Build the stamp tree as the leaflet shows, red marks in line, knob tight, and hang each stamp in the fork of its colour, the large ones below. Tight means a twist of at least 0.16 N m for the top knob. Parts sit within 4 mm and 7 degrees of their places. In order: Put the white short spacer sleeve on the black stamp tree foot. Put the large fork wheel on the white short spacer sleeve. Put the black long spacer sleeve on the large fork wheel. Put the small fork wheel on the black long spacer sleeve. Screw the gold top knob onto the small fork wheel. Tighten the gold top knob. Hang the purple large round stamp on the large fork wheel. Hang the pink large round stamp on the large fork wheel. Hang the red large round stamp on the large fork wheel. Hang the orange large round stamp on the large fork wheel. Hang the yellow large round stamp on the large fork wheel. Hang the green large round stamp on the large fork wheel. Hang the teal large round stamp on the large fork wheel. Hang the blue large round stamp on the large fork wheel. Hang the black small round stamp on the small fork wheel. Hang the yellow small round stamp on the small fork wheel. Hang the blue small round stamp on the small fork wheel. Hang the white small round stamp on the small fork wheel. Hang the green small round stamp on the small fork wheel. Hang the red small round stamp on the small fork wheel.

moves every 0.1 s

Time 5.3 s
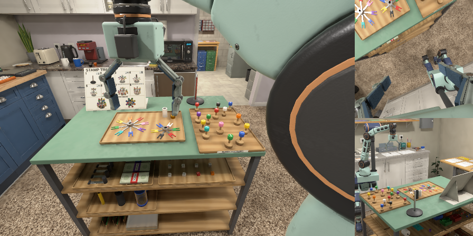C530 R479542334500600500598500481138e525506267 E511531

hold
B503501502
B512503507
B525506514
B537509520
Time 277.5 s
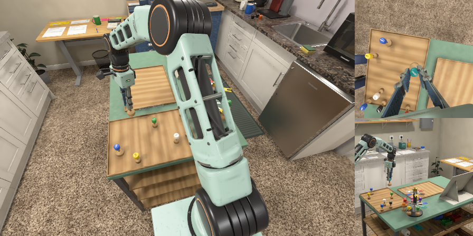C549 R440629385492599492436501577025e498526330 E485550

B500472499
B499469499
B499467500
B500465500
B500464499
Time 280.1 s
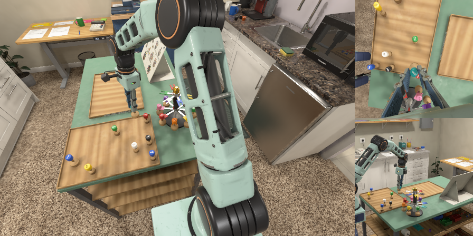C549 R447629380491599493436500577025e505520326 E485550

R534499477
R536499474
R536499472
R536499472
R537498473
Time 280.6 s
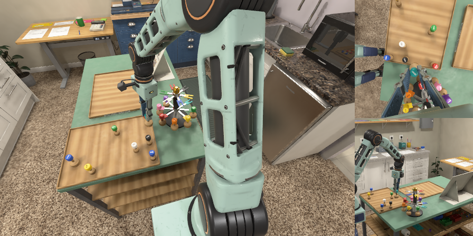C549 R466629366491599493436500577025e515509313 E485550

R537498474
R535498474
R534498474500500499500
R534497475
R538498482
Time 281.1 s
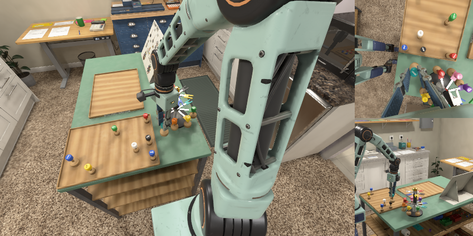C549 R486628352491599494437499577025e522501297 E485550

R542500491
R544501504
R543502514
R542501518
R541501518
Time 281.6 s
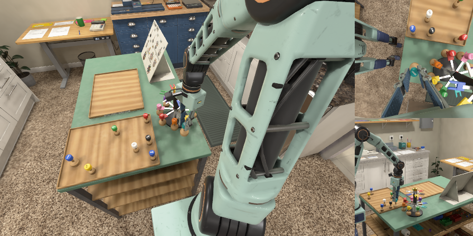C549 R509628355491599493436500577025e527501295 E485550

R540500517
R540500518
R536501525
R531502532
R524501538
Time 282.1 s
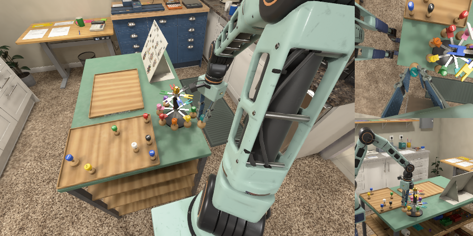C549 R529628367491599493436500577025e535504303 E485550

R520500540
R518500541
R518500540
R514502541
R509504543
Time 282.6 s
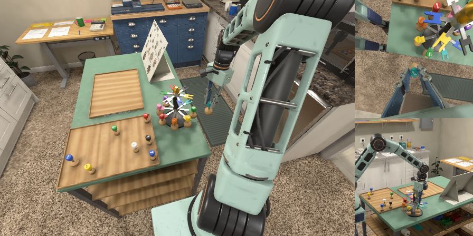C549 R539629389492599492436501577025e541514319 E485550

R500508543
R491511541
R485513541
R483515539
R483519530
